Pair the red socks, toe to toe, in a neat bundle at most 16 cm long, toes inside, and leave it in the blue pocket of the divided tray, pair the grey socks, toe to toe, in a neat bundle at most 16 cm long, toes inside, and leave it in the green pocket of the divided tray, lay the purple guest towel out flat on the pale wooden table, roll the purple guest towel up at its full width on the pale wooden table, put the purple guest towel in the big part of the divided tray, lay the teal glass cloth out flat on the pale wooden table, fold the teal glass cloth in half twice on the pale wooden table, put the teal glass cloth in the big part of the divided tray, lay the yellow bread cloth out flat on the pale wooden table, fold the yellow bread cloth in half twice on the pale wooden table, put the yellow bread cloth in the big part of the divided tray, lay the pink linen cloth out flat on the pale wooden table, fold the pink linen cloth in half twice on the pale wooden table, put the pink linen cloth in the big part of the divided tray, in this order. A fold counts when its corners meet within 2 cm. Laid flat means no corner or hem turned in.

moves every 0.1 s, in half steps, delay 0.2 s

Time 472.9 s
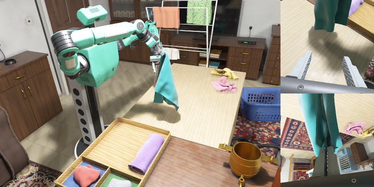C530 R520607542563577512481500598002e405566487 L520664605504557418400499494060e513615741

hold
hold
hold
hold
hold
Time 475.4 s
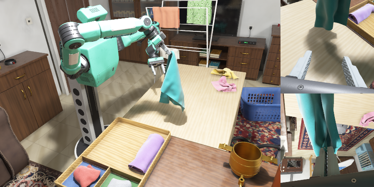C530 R531604537562578496507500600002e414558497 L520665597521555419403501476060e521617732

R526492488498522500500 L498500472498484498500
R527494490500524502500 L500498471498484498500
R525494491500524500500 L498498474496484499500
R526494488500524500500 L496502472495484497500
R526494486500522500500 L496504472497486497500
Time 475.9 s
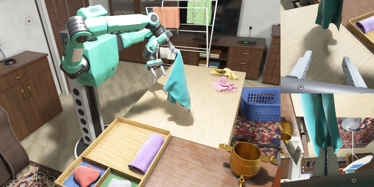C530 R539603535559579483527500596002e421555505 L521666590533552421408500461060e529621721

R524498487500522502500 L498504470498486498500e526508441
R522498487500524502500e533498538 L502502469498484498500
R522496489500524502500 L502504469498484498500
R523490491500524500500 L501504467497484497500
R521500491500522500500 L499510467498486498500
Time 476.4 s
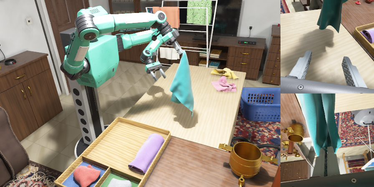C530 R546602531553580472546500589002e429553514 L521667582544549425414501449060e536623706

R522498489500522500500 L500506463498486498500
R520498490500522500500 L503504465497484497500
R515496495500518500500 L500502471497488497500
R510496498500514500500 L502502481498492498500
R504498499500508500500 L500500492
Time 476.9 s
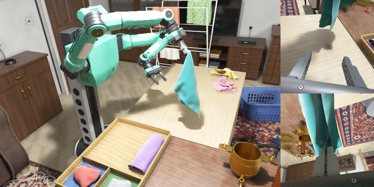C530 R552602529546581463562500578002e437554522 L522669574555547431421501439060e540628689

L497498497500498500500
hold
hold
hold
hold
